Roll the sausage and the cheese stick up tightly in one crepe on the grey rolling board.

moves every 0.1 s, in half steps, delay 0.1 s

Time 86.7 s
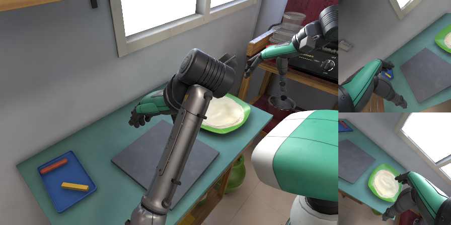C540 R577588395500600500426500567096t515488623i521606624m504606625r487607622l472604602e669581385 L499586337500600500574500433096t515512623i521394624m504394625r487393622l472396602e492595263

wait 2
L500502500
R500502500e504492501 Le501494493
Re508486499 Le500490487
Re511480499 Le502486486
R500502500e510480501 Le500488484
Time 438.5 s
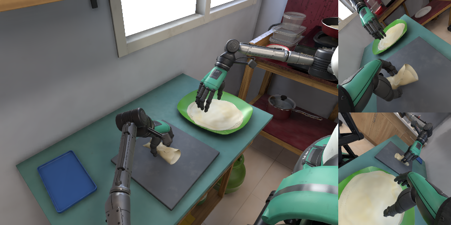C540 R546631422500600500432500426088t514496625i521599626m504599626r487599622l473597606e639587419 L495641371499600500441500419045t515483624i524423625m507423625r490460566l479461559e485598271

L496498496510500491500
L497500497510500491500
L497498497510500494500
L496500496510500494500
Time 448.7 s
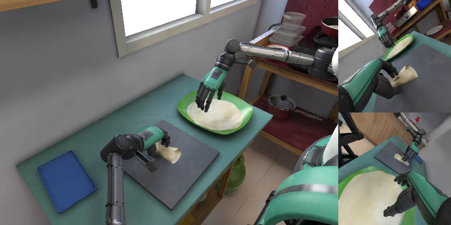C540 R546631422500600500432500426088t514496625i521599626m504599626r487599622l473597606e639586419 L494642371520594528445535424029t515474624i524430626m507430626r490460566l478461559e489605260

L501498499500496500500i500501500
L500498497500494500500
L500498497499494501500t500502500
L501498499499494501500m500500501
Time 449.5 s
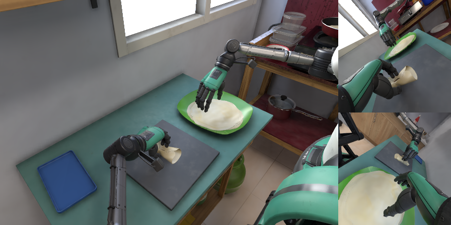C540 R546631422500600500432500426088t514496625i521599626m504599626r487599622l473597606e639587419 L495642370518594528451533420029t515475625i524432626m507431625r490460566l478461559e489604257

L501502501t500498500i500501500m500502500r499500500l500500499
L501502501t500499500i500503500r500500501l500500501
L503502503500500500500t500498500i500502500
Lt500498500r500499499l500500499
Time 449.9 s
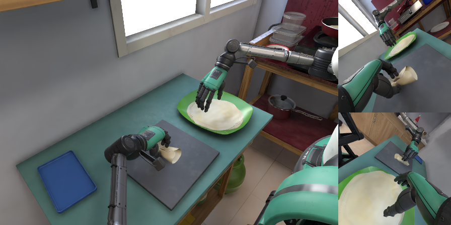C540 R546631422500600500432500426088t514496625i521599626m504599626r487599622l473597606e639587419 L495642371517594528451533420024t515472624i524434625m507432625r490460565l479461559e489604258

Li500501500r500499498
L501502501501500499500i500502500m500501500l500500498
Lt500497500r500500498
Lm500502500
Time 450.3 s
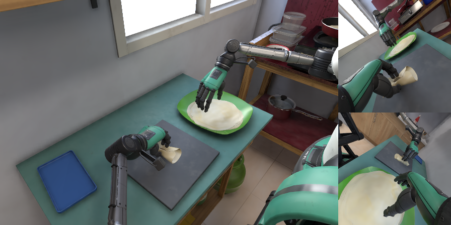C540 R546631422500600500432500426088t514496625i521599626m504599626r487599622l473597606e639587419 L495642371518594529451534420023t515472624i524435626m507433625r490459564l479461558e489604258

Lt500497499
Lt500496499i499503499m500503500
hold
hold
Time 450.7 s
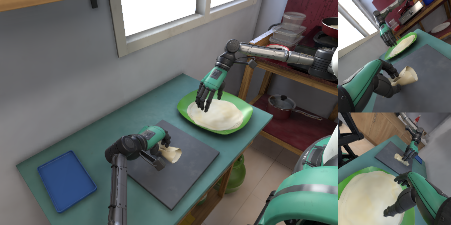C540 R546631422500600500432500426088t514496625i521599626m504599626r487599622l473597606e639587419 L496642371518594529451534420022t515471624i524435626m507434625r490459563l479461557e489604258

hold
hold
L501502501496500501500
L503500503493500504500
L503500503491500505500
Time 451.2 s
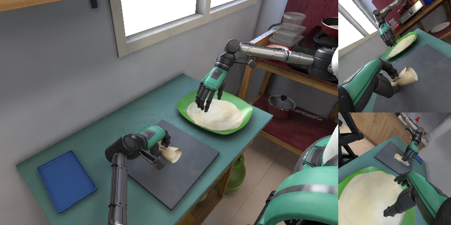C540 R546631422500600500432500426088t514496625i521599626m504599626r487599622l473597606e639587419 L496641371518594528451533419021t515471624i523436625m507434626r490459563l479461557e489604258

L504500504490500506500
L504500504485500508500
L504500504484500509500
L504500507484500509500
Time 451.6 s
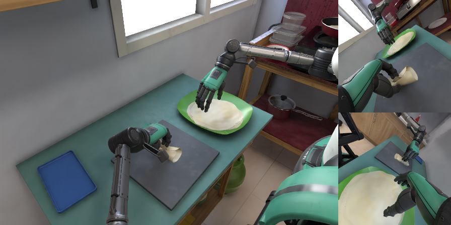C540 R546631422500600500432500426088t514496625i521599626m504599626r487599622l473597606e639587419 L496641372513597521450525417021t515471624i523437625m507435625r490459563l479461557e487602261

L504500507485500508500
L505500506485500508500
L504500504485502510500
L505500506484502509500
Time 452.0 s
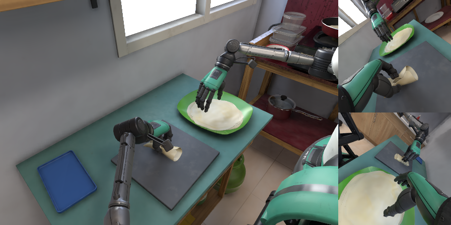C540 R546631422500600500432500426088t514496625i521599626m504599626r487599622l473597606e639587419 L496640373507599511449513415020t515471624i523437625m507435625r490459563l479461557e486599266

L504500507484500509500
L504502507484500509500
L504502507484500509500
L502502506484500509500
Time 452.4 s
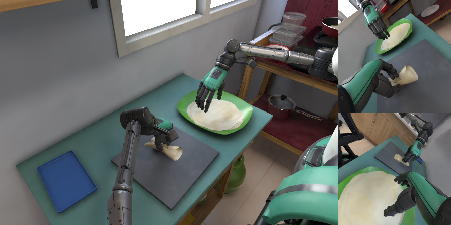C540 R546631422500600500432500426088t514496625i521599626m504599626r487599622l473597606e639587419 L497640374499600498448498415019t515471624i523438625m507436625r490459563l479461557e485597272

L502502506485500510500
L502502506484500509500
L504502504484500509500
L504502504487500509500
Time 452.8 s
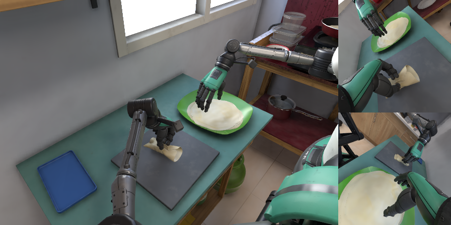C540 R546631422500600500432500426088t514496625i521599626m504599626r487599622l473597606e639587419 L497640375493599487448485416015t515468624i523439625m507437624r490459563l479461557e485595278

L503502503488500508500
L503502503490500506500
L503502503493500504500
L501502501496500501500
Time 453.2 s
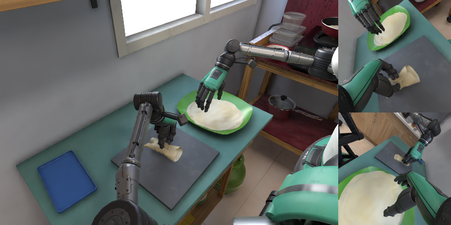C540 R546631422500600500432500426088t514496625i521599626m504599626r487599622l473597606e639587419 L498639375487597479450476417015t515468624i523439624m507437624r490459563l479461557e485593283

hold
hold
hold
L500494497503496497500
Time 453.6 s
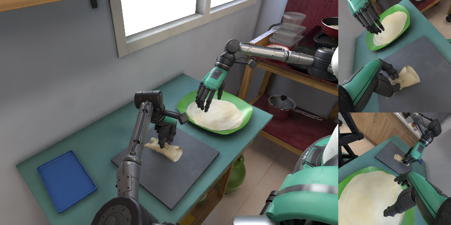C540 R546631422500600500432500426088t514496625i521599626m504599626r487599622l473597606e639587419 L498639375487597478450475417015t515468624i523439624m507437625r490459563l479461557e485593284

L498486494507490496500t500501500i501497501m500498500r500500501
L495484494509488495500t500504500i501496500m500497500r500500502l500500502e493494474
L495486494509490495500t500505500i500496500m500497500
L493492493507494496500t500505501i500495501m500496501r500500502
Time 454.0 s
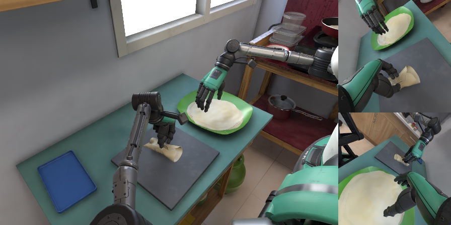C540 R546631422500600500432500426088t514496625i521599626m504599626r487599622l473597606e639587419 L498638374490598482454479414018t515469624i524436625m507435625r490459564l479461557e484592281

L494498490506498498500t500504501l500500501
L494500490506500498500i500498500
L494500490506500498500i500499500m500499500
L494500487
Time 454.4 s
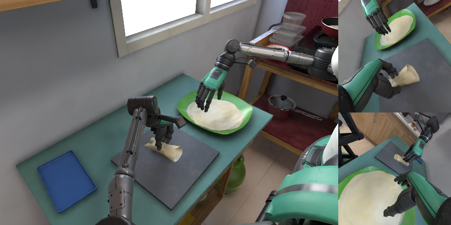C540 R546631422500600500432500426088t514496625i521599626m504599626r487599622l473597606e639586419 L496637373493599487456485411028t515475625i524432625m507432626r490459566l478461559e484593276

L494500487503500497500t500501500i500499500m500499500
L494500487506500498500
L494500484506500498500t500501500i500499500m500499500
L493500483506500498500
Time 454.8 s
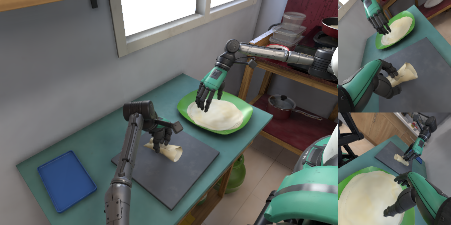C540 R546631422500600500432500426088t514496625i521599626m504599626r487599622l473597606e639586419 L495637370495599490456489411030t515476625i524431625m507431626r490459566l478461559e484593272

L493500483504500496500t500501500i500499500m500499500
L491498481503500497500
L491496481503498497500t500502500i500499500m500499500
L488492481503488495500t500504500i500496500m500497500
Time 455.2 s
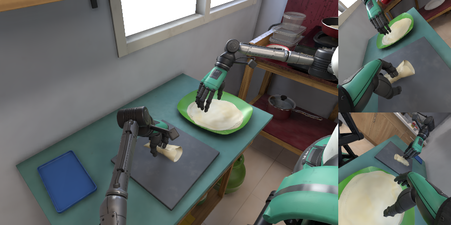C540 R546631422500600500432500426088t514496625i521599626m504599626r487599622l473597606e639586419 L493637366497600494456493411032t514476625i524430626m507429626r490459566l478461559e483593267

L487486482502478490500t501502500i500499500m500499500
L487482485499472487500t501505500i500495500m499495500
L488484487498472489500t500501500i500499500m499498500
L488488487498472489500t500506500i500494500m500494500
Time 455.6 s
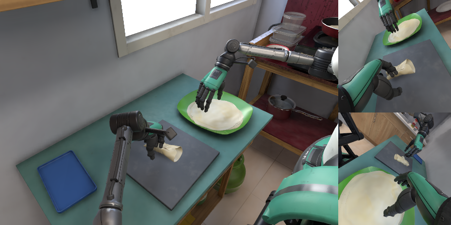C540 R546631422500600500432500426088t514496625i521599626m504599626r487599622l473597606e639586419 L491634363505600494471496404040t515481625i524426626m506426626r490459566l478461559e483593261

L487488485499472487500t500501500i500499500m500499500
L490490485499472487500t500506500i500494500m500494500
L491492487499472490500t500501500i500499500m500499500
L489492488499472490500t500506500i500494500m500494500
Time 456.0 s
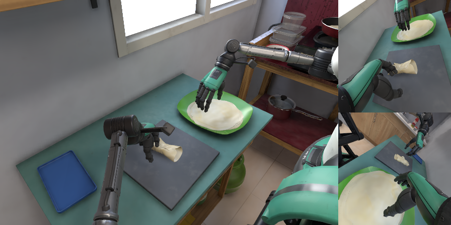C540 R546631422500600500432500426088t514496625i521599626m504599626r487599622l473597606e639586419 L488632360515599496491497400049t515485625i524421626m506421626r490459566l478461559e484592256

L491494490501472489500t500502500i500499500m500499500
L492500488503472489500t500507500i500494500m500494500
L495502488506472489500t500502500i500498500m500498500e506490468
L495500488509472489500t500507500i500493500m500494500
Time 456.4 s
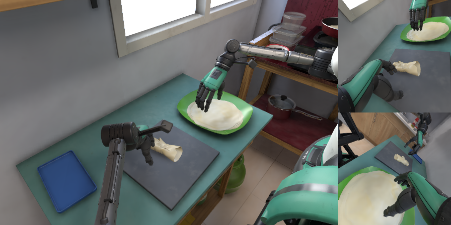C540 R546631422500600500432500426088t514496625i521599626m504599626r487599622l473597606e639586419 L487631357524597501512499401059t515490625i524416626m506416626r490459566l478461559e485591250

L495500488509474489500t500503500i500497500m500498500
L494502487509474489500t500507500i500493500m500493500
L495500488509472489500t500504500i500497500m500496500
L495500488506472489500t500506499i500495499m500494499
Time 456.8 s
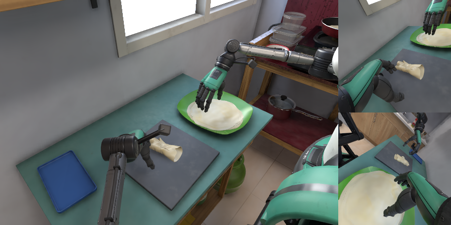C540 R546631422500600500432500426088t514496625i521599626m504599626r487599622l473597606e639586419 L486631355530594514532503405071t515496625i524410626m506410626r490459566l478461559e486589243

L495502488506474489500i500496499m500496499
L498502489509474489500t500505500i500495500m500495500
L499504487509472489500t500502500i500498500m500498500
L498504489508472491500t500503500i500497500m500496500
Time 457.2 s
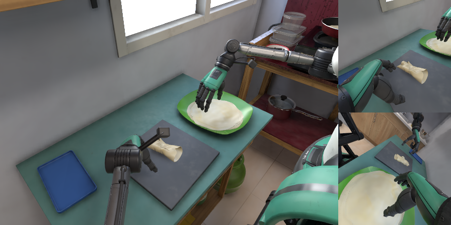C540 R546631422500600500432500426088t514496625i521599626m504599626r487599622l473597606e639586419 L485631353534591526551505414082t515502624i524404625m506405625r490459566l478461559e489587236

L499504490508474491500t500503500
L499506490509474489500t500504500i500496500m500496500
L498506491509472489500i500498500m500498500
L501506492509472489500t500503500i500497500m500497500
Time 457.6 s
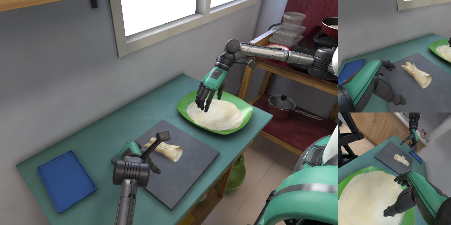C540 R546631422500600500432500426088t514496625i521599626m504599626r487599622l473597606e639586419 L485632352534587536566505425089t515505624i524401625m506401625r490459566l478461559e491586231

L501506492508472491500
L502508490506472489500t501503499m500496500
L503510492508472488500i500498500
L502510493509472489500t500504499i500496499m500496500
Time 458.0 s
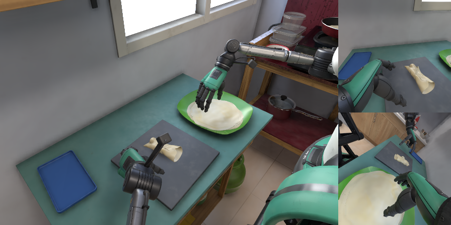C540 R546631422500600500432500426088t514496625i521599626m504599626r487599622l473597606e639586419 L485634350532581550582503443096t515509624i524398625m506397625r490459566l478461559e493586228

L503508495508476491500
L502504496505484493500
L501502499
hold
